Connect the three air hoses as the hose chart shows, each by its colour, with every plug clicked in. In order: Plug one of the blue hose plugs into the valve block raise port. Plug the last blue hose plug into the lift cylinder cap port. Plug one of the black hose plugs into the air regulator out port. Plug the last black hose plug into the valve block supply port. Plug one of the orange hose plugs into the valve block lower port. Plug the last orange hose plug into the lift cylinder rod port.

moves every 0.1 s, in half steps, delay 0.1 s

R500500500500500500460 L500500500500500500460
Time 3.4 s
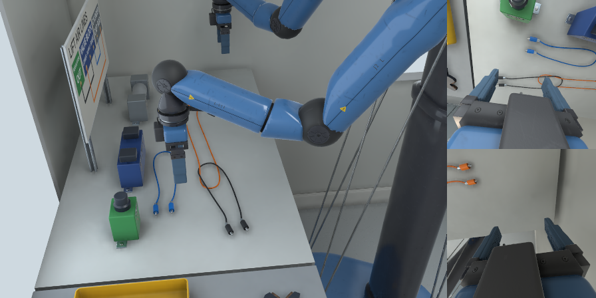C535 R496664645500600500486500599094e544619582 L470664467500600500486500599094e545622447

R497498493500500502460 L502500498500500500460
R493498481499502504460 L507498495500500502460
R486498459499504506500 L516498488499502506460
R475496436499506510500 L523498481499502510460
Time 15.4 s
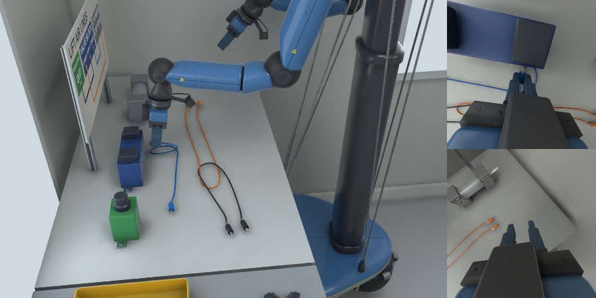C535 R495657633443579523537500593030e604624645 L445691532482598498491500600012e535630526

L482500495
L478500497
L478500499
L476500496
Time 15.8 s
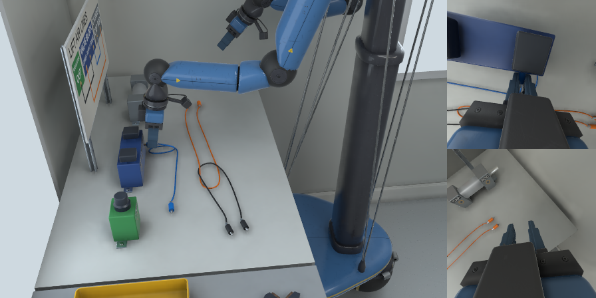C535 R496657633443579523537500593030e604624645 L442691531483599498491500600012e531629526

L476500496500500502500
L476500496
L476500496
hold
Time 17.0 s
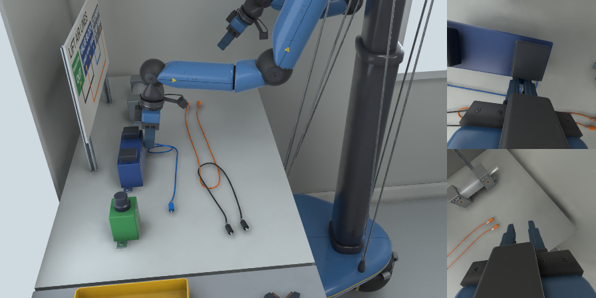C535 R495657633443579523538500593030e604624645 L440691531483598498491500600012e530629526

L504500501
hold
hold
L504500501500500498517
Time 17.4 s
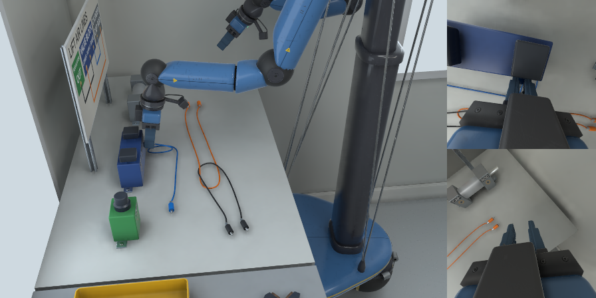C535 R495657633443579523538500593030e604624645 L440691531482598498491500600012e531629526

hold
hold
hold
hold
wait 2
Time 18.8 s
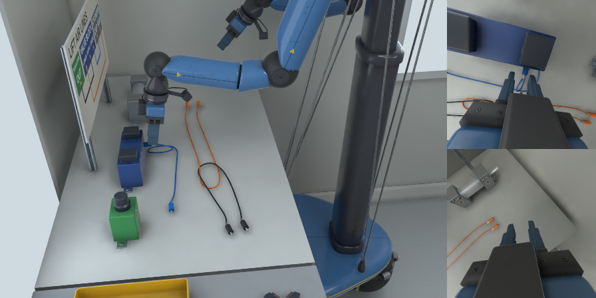C535 R495657633443579523537500593030e604624645 L446683527483598497479500598029e536630525

L534484408498432500500
L528498403498424500500
L524504405500420500500
L522506408500418500500
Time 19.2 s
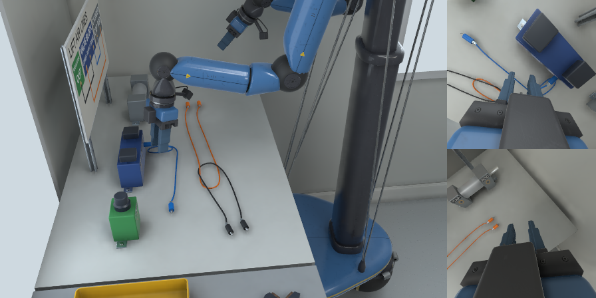C535 R495657633443579523537500593030e604624645 L452681507487598488431500572029e539631522

L523506410498420500500
L523506410498422500500
L524506408500424500500
L523508414500434500500
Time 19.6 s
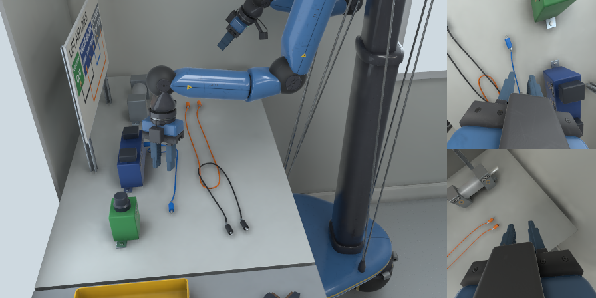C535 R495657633443579523537500593030e604624645 L458682487496598483402500520029e537630518

L521514424500446500500
L517520440498460500500
L513524455498474500500
L506522475500486500500
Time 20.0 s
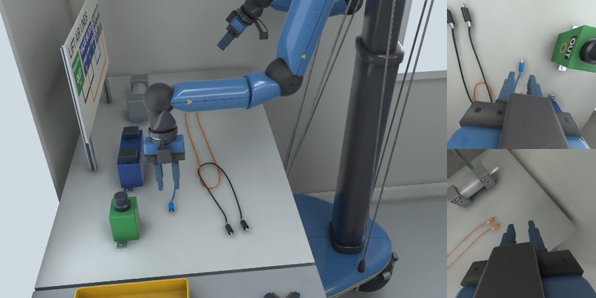C535 R495657633443579523537500593030e604624645 L461687473502598483401500488029e534629513

L501518492500496500500
L500510500
hold
L502500500
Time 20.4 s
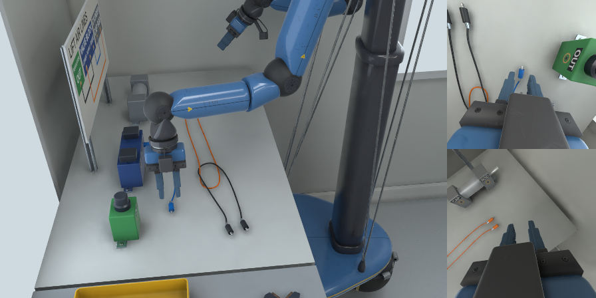C535 R495657633443579523537500593030e604624645 L462689472502598483401500486029e534629513

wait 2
L500500500
L500508502
L497520504
L495532505500498500500
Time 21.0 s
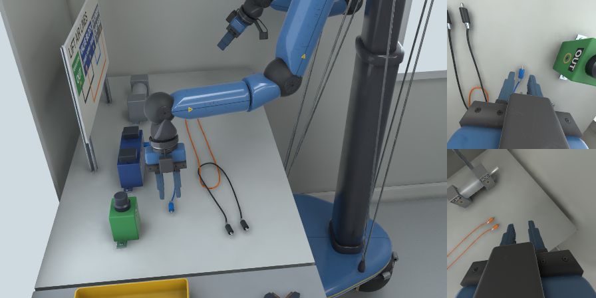C535 R495657633443579523537500593030e604624645 L462691472503598483401500486029e534629513

L497544508
L499542506500498500500
L499530504
L498516502
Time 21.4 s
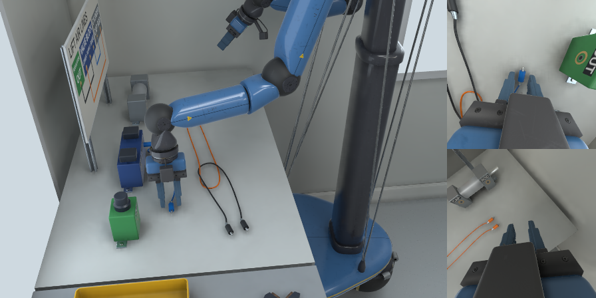C535 R495657633443579523537500593030e604624645 L461699473503598483401501485029e532629513

hold
hold
hold
L500500500500500500477
hold
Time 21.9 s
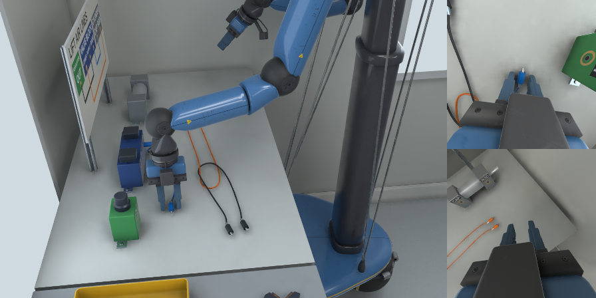C535 R495657633443579523537500593030e604624645 L461701474503598483401500485029e532629513

hold
hold
hold
hold
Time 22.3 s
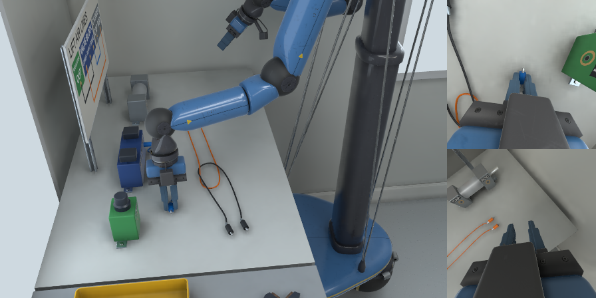C535 R495657633443579523537500593030e604624645 L461701474503598483401500485012e532629513

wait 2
L500486500
L499470504
L499450518500506502500
L496438538500514500500
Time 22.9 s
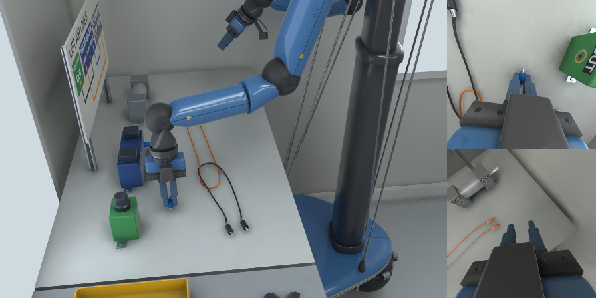C535 R495657633443579523538500593030e604624645 L461694475502598483401499487012e534629514

L491448572500524500500
L487468599500532500500
L487486613500540498500
L485496615500544498500
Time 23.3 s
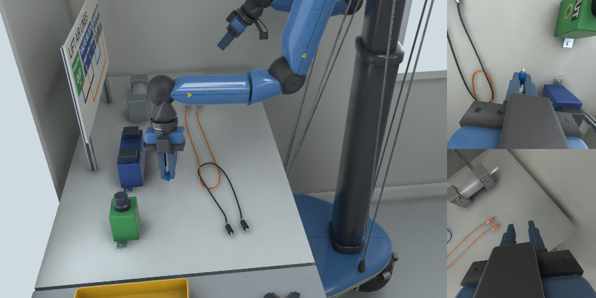C535 R495657633443579523538500593030e604624645 L458686494498598482400500510012e538631520

L487500615502546500500
L487500613502550500500
L485498613502552500500
L485500613502552500500
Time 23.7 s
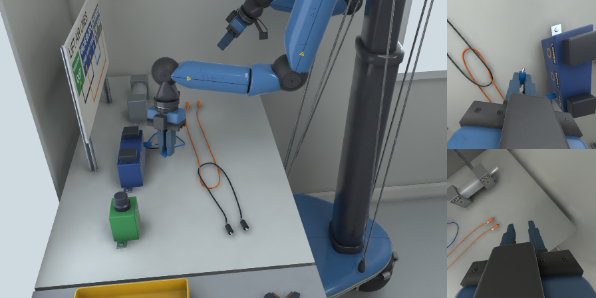C535 R495657633443579523538500593030e604624645 L455686519492598484411500545012e540631525

L486500611500552500500
L488500611500552498500
L485498613502552498500
L485498613502552500500
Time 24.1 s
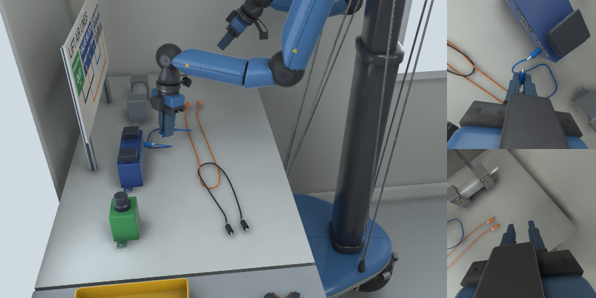C535 R495657633443579523538500593030e604624645 L452686544487598488435501576012e537631530

L487498613502550500500
L487498613502548500500
L487496615502546500500
L487498613502542500500
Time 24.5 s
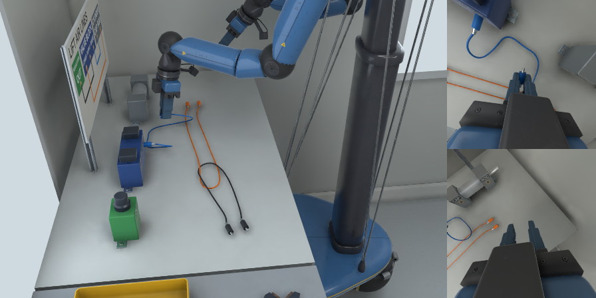C535 R495657633443579523538500593030e604624645 L449686569483598494467500594012e531628538

L483504603500534500500
L477510586500526500500
L471516560502518500500
L471522534502512500500
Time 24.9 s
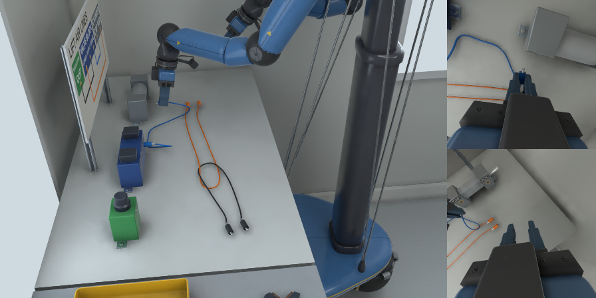C535 R495657633443579523538500593030e604624645 L444688588483598497488500599012e522622548

L476520513502506500500
L484514502
L490506499
hold
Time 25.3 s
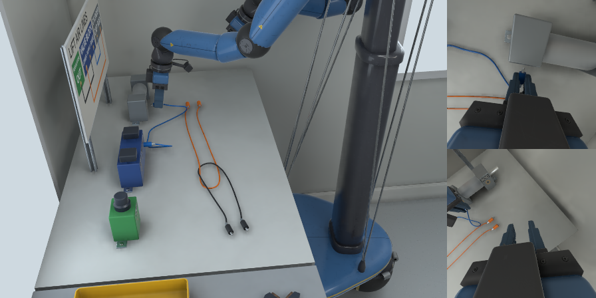C535 R495657633443579523537500593030e604624645 L440691589483598499490499600012e518619550

hold
hold
L497500495498500500500
L491500493
L484500496
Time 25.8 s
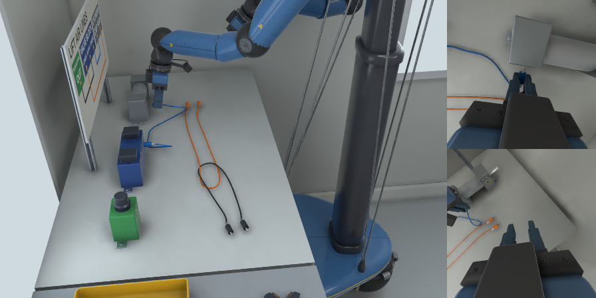C535 R495657633443579523538500593030e604624645 L440691589483598498490500600012e517618550

L478498497
L478498497
L476500496
L476500496500500502500
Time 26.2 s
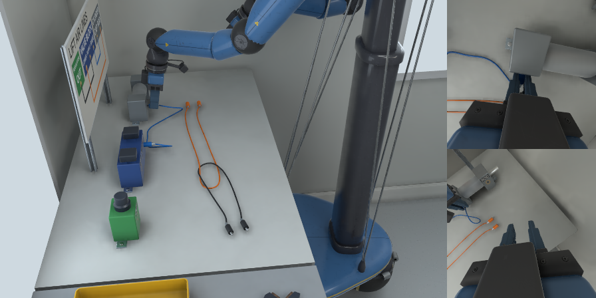C535 R496657633443579523538500593030e604624645 L437691588484599498491500600012e513616551

L476500496
hold
hold
hold
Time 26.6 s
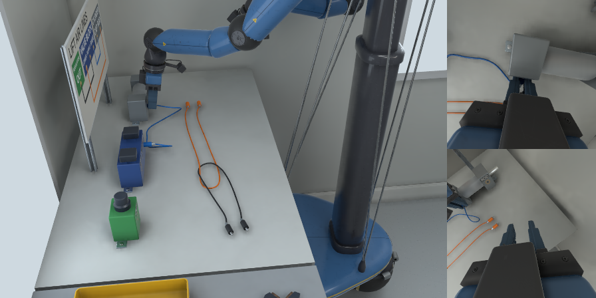C535 R496657633443579523538500593030e604624645 L435691588484599498491501600012e512615551

hold
L488500498
L492500499
L496500499
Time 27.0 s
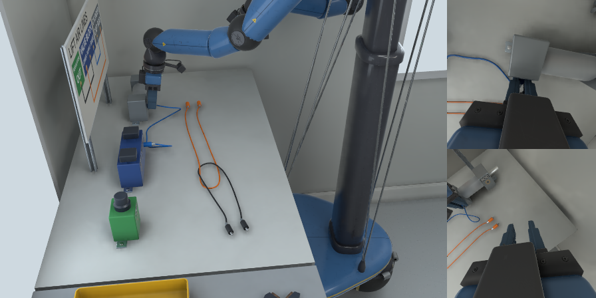C535 R496657633443579523538500593030e604624645 L435691588484599498491501600012e512615551

L500500500
L502500500
L504500499
hold
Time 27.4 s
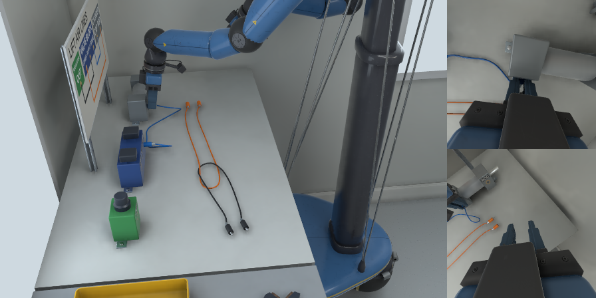C535 R495657633443579523537500593030e604624645 L435691588483598498491500600012e513616551

hold
L504500499500500500517
hold
hold
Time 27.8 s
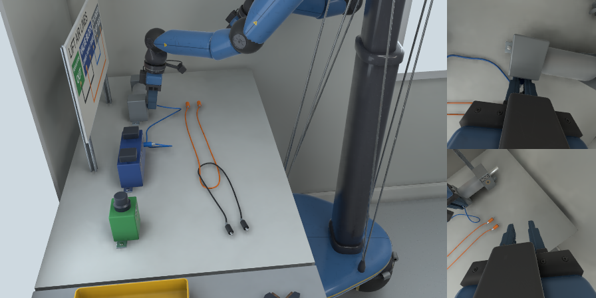C535 R495657633443579523537500593030e604624645 L435691588482598498491500600012e514616551

hold
hold
hold
hold
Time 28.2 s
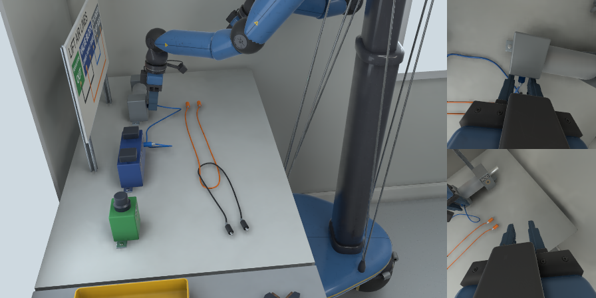C535 R496657633443579523537500593030e604624645 L436691588482598498491500600029e514616551

hold
L506486501
L514470498
L531454482500494500500
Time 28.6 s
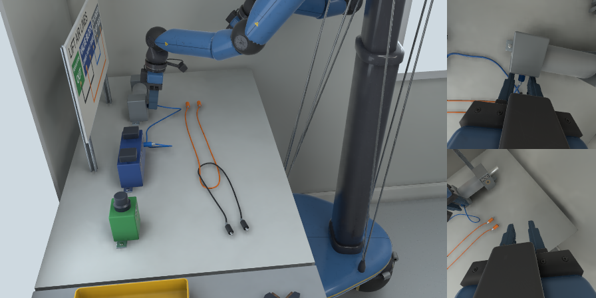C535 R495657633443579523537500593030e604624645 L437688588482598498491500600029e516618550

L549448459500486498500
L558460424500476498500
L562482396500466500500
L562496382498460500500
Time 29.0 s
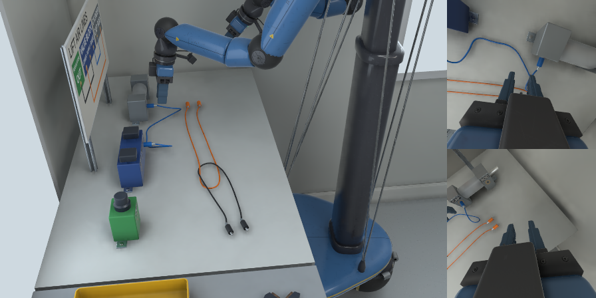C535 R495657633443579523537500593030e604624645 L449680573483598496474500597029e530627540

L558502379498458498500
L558506381500454498500
L558506383500450500500
L558504383498448500500
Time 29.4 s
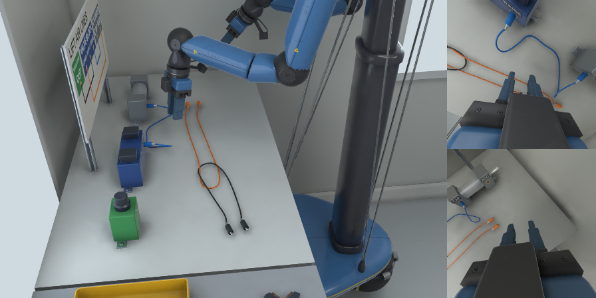C535 R495657633443579523537500593030e604624645 L461680547486599491443499582029e546633529

L558504383498448500500
L558506383498446498500
L558506383498446498500
L557504385498446500500
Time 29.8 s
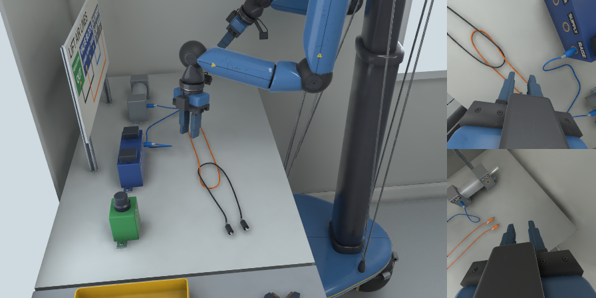C535 R495657633443579523537500593030e604624645 L474681522491599486416500554029e558634524

L557504385498446500500
L559504385498446500500
L559504385500448500500
L558504383500450500500
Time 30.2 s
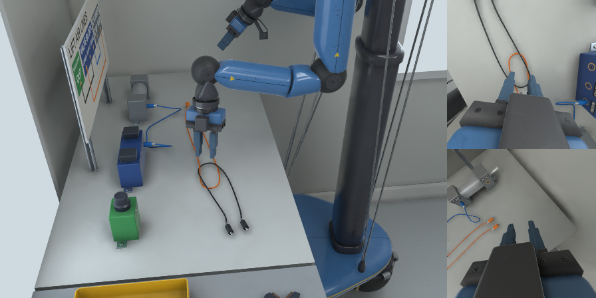C535 R495657633443579523537500593030e604624645 L487682497497599484401500517029e566634525

L560506381498452498500
L560506383498456498500
L557504385498460500500
L552506394498466500500
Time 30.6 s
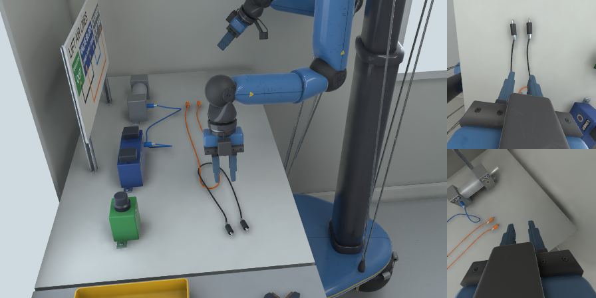C535 R495657633443579523537500593030e604624645 L499683472502599484401500484029e564634526

L546510408498472498500
L535518428496480497500
L526524449498488500500
L514524472498494500500
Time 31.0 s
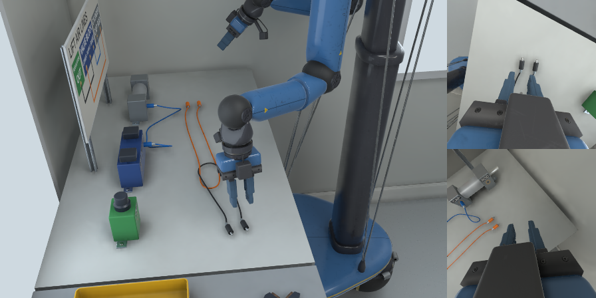C535 R495657633443579523537500593030e604624645 L507686457505599485405500469029e560634523

L505520491
L500512498
hold
hold
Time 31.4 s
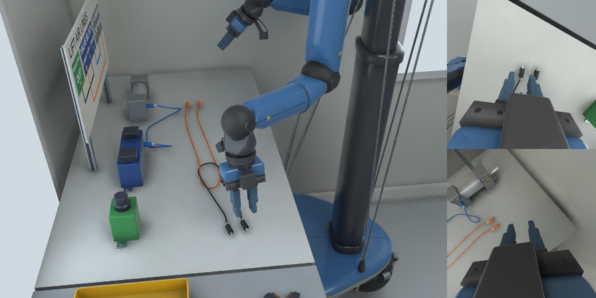C535 R495657633443579523537500593030e604624645 L508689455506599484405500468029e559634523

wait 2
L498512502
L495526503500498502500
L495540503500496502500
L497546504500496500500
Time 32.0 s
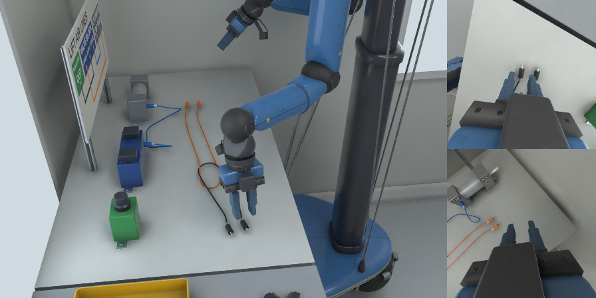C535 R495657633443579523537500593030e604624645 L507693456505599484406500467029e559634523

L500538502
L500522502
L500508500
L500502500
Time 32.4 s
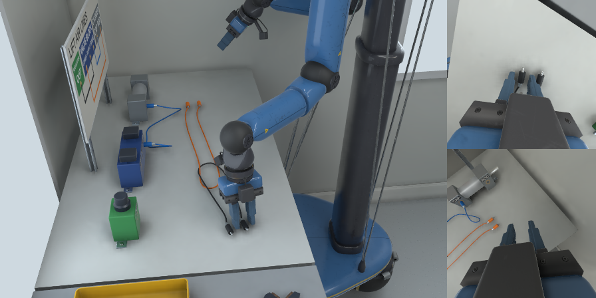C535 R495657633443579523537500593030e604624645 L507700456506599484406500465029e559634523

hold
hold
L500500500500498500477
hold
L500500500500500500500
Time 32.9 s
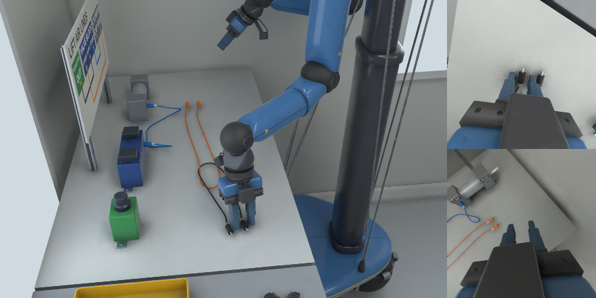C535 R495657633443579523537500593030e604624645 L507701456506599484406500465029e559634522

hold
hold
hold
hold
